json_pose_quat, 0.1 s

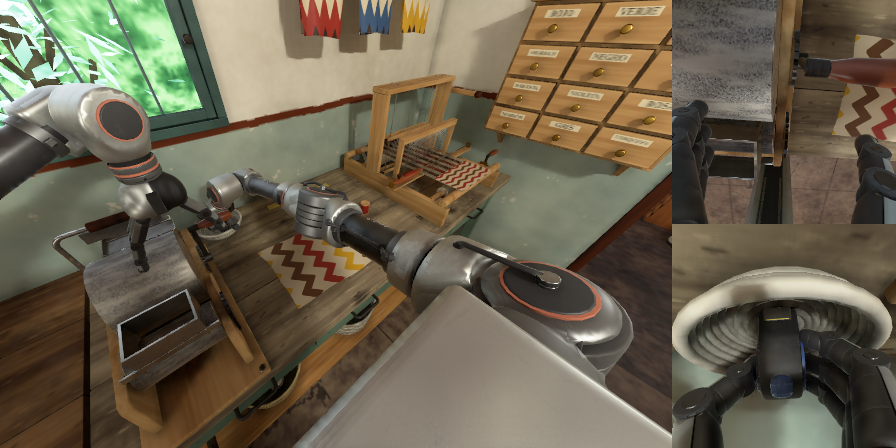R 881 -117 931, 60 16 -79, -26 97 0, 29, tips 0 -26 145, 23 20 146, 0 20 146, -23 20 147. L 558 -17 1142, 0 0 -100, 0 -100 0, 126, tips 0 76 145, 23 -74 147, 0 -74 147, -23 -74 147. Base. Head -40 42. Camera 114 -53 1467, 58 -48 -66, -64 -77 0
{"right": {"position": [0.881, -0.117, 0.931], "rotation": [0.324, -0.125, 0.937, 0.044], "gripper": 0.029, "thumb": [0.000, -0.026, 0.145], "index": [0.023, 0.020, 0.146], "middle": [0.000, 0.020, 0.146], "ring": [-0.023, 0.020, 0.147]}, "left": {"position": [0.558, -0.017, 1.142], "rotation": [0.000, 1.000, 0.000, 0.000], "gripper": 0.126, "thumb": [0.000, 0.076, 0.145], "index": [0.023, -0.074, 0.147], "middle": [0.000, -0.074, 0.147], "ring": [-0.023, -0.074, 0.147]}, "base": [0.000, 0.000, 0.000], "head": [-0.690, 0.725]}

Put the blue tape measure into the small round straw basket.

{"right": {"rotation": [0.325, -0.125, 0.936, 0.044], "gripper": 0.032, "thumb": [0.000, -0.028, 0.145], "index": [0.023, 0.023, 0.146], "middle": [0.000, 0.023, 0.146], "ring": [-0.023, 0.023, 0.147]}}
